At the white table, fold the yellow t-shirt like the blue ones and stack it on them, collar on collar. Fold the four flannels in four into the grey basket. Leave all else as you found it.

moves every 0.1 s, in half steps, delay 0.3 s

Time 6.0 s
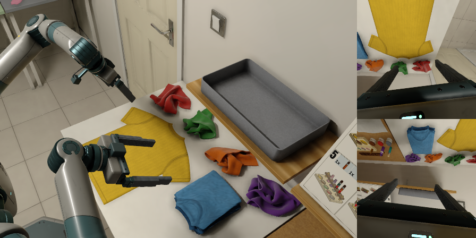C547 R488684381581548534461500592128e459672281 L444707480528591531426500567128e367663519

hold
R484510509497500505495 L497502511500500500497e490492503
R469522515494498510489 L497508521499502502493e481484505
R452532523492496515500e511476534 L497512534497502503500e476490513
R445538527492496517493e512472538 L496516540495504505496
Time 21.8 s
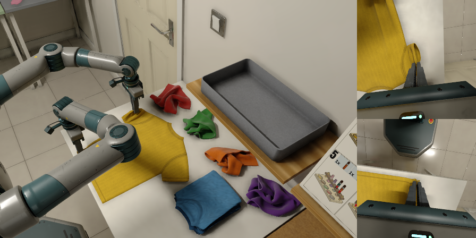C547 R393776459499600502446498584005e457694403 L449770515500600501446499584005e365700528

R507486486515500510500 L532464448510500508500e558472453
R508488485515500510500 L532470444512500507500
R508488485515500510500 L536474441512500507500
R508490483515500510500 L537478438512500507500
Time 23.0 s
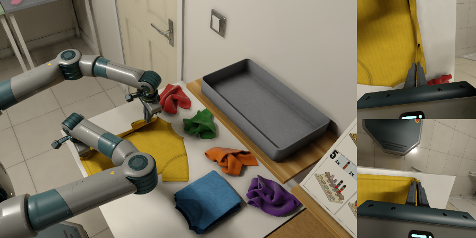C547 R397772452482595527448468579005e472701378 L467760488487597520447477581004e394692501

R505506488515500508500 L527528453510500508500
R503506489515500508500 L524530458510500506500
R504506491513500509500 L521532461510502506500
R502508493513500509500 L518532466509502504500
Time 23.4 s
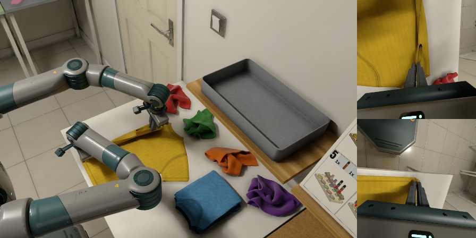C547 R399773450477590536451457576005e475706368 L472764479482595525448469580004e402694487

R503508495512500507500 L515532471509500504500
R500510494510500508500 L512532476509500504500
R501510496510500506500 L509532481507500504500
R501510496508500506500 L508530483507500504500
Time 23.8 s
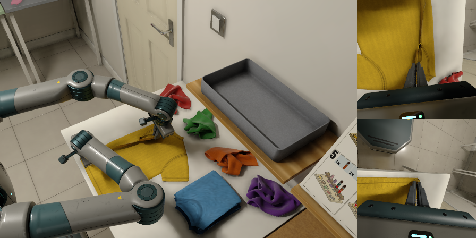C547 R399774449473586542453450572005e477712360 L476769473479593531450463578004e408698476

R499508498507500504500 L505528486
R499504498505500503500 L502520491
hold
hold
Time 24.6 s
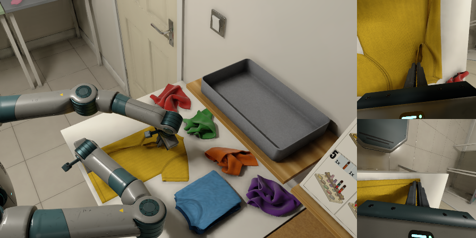C547 R400776448469582548455443569005e477717353 L478776470477591535451458576004e411704465

R495500503 L494498502
hold
R496500501 L494498502
hold
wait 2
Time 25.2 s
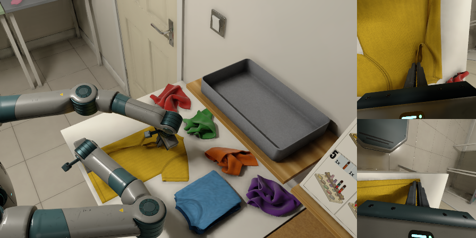C547 R400776448469582548455443569005e477717354 L478776470477591535451458576004e411704466

L499498496
L502498491
hold
R499498498500500500517 L500498494500500500518
R501494496493500496500 L500496494495500497500
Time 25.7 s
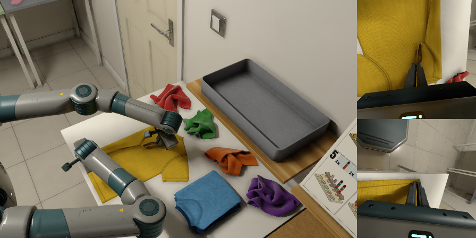C547 R400776448469582548455443569005e477717354 L478776469477591535450458576004e411704465

R502490493485500492500e500458531 L502494491492500494500
R502492493485500490500 L500492494492500494500
hold
hold
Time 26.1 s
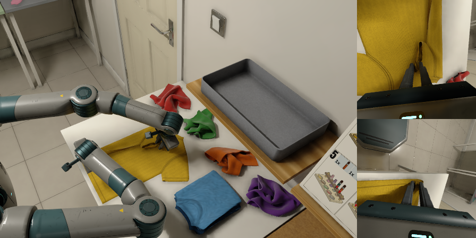C547 R400776448470584545454446570022e477715355 L479776468478592533450460577022e411704465

hold
R500500494498500499505 L500498494498500499500
R503500489495500495504 L503498489495500495503
R508498483490500492500 L508498483490500494500
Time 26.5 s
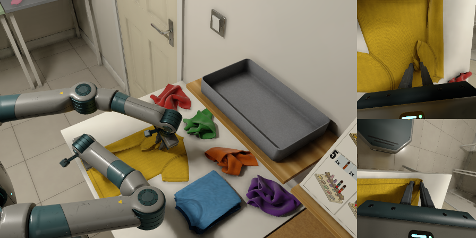C547 R401775447473587542453450573022e477711358 L479776468479593531449462578022e411703467

R511496480487500491500 L509496481490500492504
R513494478485500492500 L511494478488500493500
R514492475485500490505 L510492477487500491500
R516490473483500490500 L511490478485500490500
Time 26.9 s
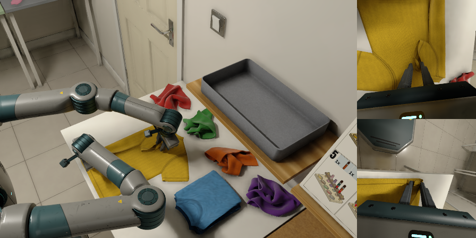C547 R402775445476589538451455575026e477709359 L481776465481594527448467579028e411703467

R516488473482500488504 L508488483485500490504e494490522
R516482473482500488500 L503482489485500490500
R515476471482500486500 L500478494485500492500
R515466471480500487500 L498468494485500492500
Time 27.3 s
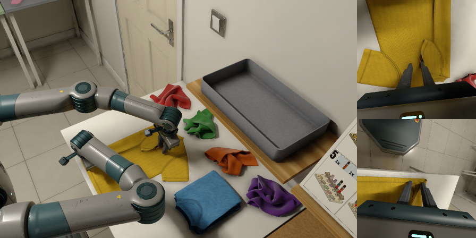C547 R405774440481594530449465578032e477703361 L483775462486597520447476581032e410702470

R516460473480500487503 L497460495487500491503
R516454473480500487500e491436519 L495452495487500491500
R514450474480500487500e490434517 L492446494487500491500
R512446476482498488500e484432519 L492442494488500493500
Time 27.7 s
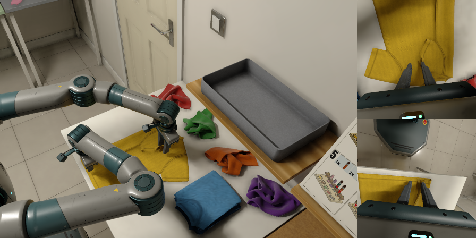C547 R408770436487597521447475581035e476694364 L484771461491599513446484583035e407699476

R511444478482498488503 L492440494488500493500
R511444480485500490500 L493438496490500494500
R510446483485500492500 L493440496490500494503
R507450486488500493500 L492446494493500496500
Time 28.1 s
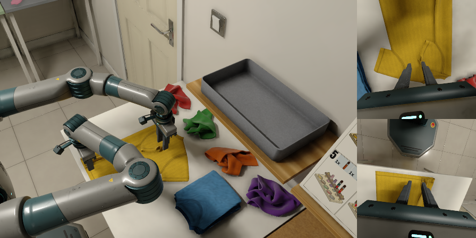C547 R410762432494599510446488583038e474683367 L483763460496600506446492584035e404695483

R505456488488500493500 L493454496493500496500
R504470493 L495468497
R501484496 L496482499
hold
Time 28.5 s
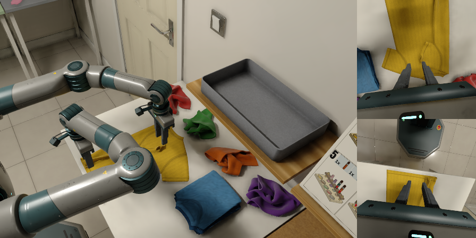C547 R412753429499600503445497584038e472675368 L482753459499600501446498584038e402691487

hold
hold
hold
hold
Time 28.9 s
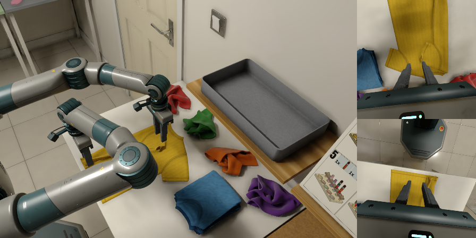C547 R413750429500600500445500584038e471673369 L482750459500600500446500584038e402690487

hold
R509498481 L483498515500500500503
R523498463 L470498533500500500497
R537498445 L455498549
R545500436e522508413 L446498554e458500567
R550500433 L439500558e453502571
R557500429 L434500561500500500495e444502575
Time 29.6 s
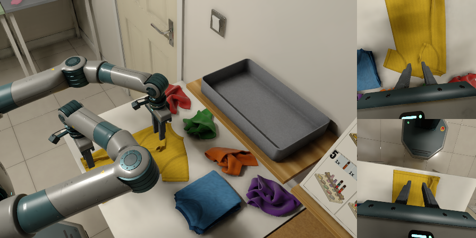C547 R417750423500600500445500584038e473674363 L477750464500600500446500584035e399690493

R561500428 L427500561e443506573
R566500428 L423498560500500500497e439502572
R568500430 L418498555
R570500436 L417500551501500502496
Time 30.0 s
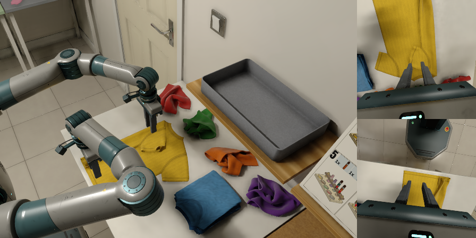C547 R425751412500600500445500584038e476676345 L468751473500600500446500584030e390690506

R570500444 L414500544
R568500453 L416502533499500502497
R563502466 L420502519
R559502482 L425502506498500501496
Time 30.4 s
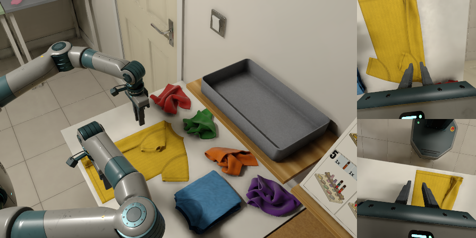C547 R438751401500600500445500584038e477679327 L453751482500600500446500584019e378691518

R560504498e498508478 L425504489
R568504513 L421504476501500502497
R578506527 L413508461e461498525
R588508536 L405510453501500502497
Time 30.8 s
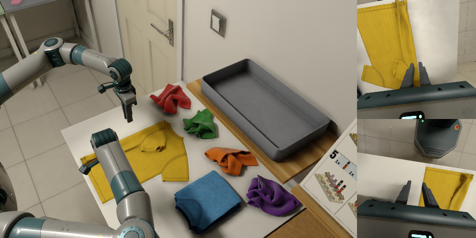C547 R448751397500600500445500584038e476682318 L443751484501600500446501584016e368692526

R599512544 L397514447
R605514551e508514537 L393518442
R606516556e509512547 L393520440
R605516559e508510554 L397522441498500501491
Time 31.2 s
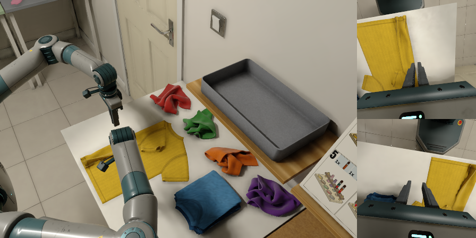C547 R464753404499600500445500584038e477684319 L425754476500600501446500584009e361692530

R600516558 L406524444
R594518556 L416526450
R584518552 L428528455
R576518550 L442530460499500502500
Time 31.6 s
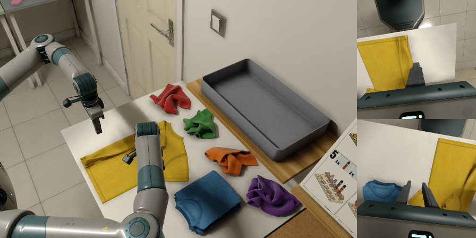C547 R482756413499600499445500584038e478686327 L409758467501600501446500584000e357693533

R566520546 L455536462
R559524544 L467544461
R553526542 L477550461
R548526539 L485554460
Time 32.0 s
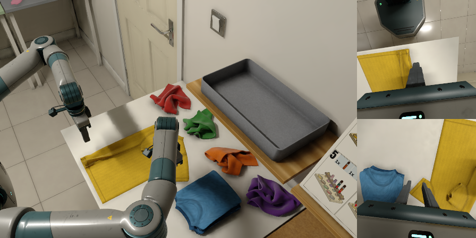C547 R493759420499600499445500584038e479689336 L400762461500600500445500584000e357696533

R540526535 L492550463
R535522530 L495548466
R522516519 L501536473
L504526476
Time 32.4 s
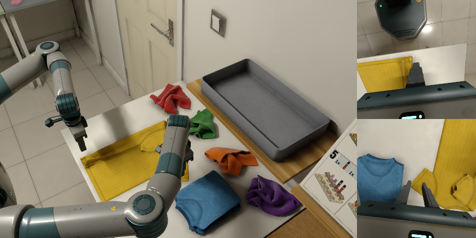C547 R502764426499600499445500584038e479692345 L398771454500600500446500584000e361702530

R501502504 L509514479
L511510478
R498500501 L514506475
L516504473
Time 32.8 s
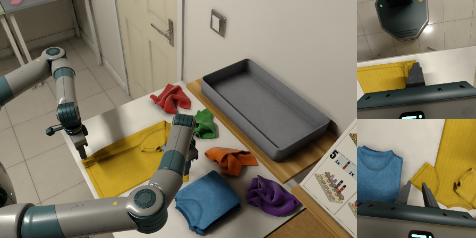C547 R505766429500600500445500584038e479694348 L399776450500600500446500584000e365706528

R499502498 L517502471
L518500468
R498502499 L522500465
L523498463
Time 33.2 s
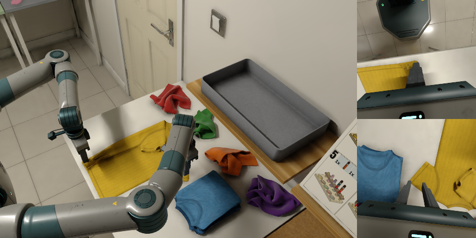C547 R505767429500600500445500584038e479694348 L401777446500600500446500584000e370708524

R498502501 L523498461
L523498461500500500514
R498502499 L523492461500500500508e537490469
R498502499e500496508 L525486460500500500510e537488469
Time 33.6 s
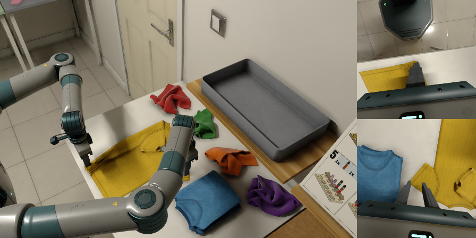C547 R505767429500600500445500584038e479694348 L405777440500600500446500584000e376708520

R498502499e499500504 L525476460
R498500501e499500504 L525470460499500498507
R498502501e500506506 L523470461
R498502501 L523474461
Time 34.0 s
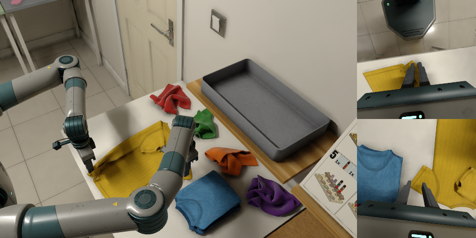C547 R505768429500600500445500584038e479694348 L409776434499600500446499584013e383706514

R498502501 L524482458
R498502501 L526490458498500501504
L524496458
R498502499 L525498460
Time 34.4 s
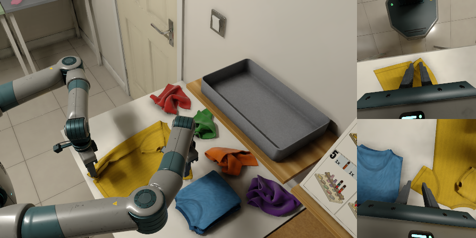C547 R505769429500600500445500584038e479694348 L413772427500600500445500584019e389703508

R498502501 L525498460
R496502501 L525498460499500498504
R496502501 L523498461
L521498461
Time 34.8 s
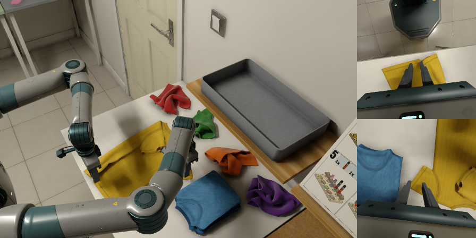C547 R505770429500600500445500584038e479695348 L418771420499600500446500584023e394703501

R498502499 L521498463
L520498466
R498502499 L520498468
L518498468500500500504
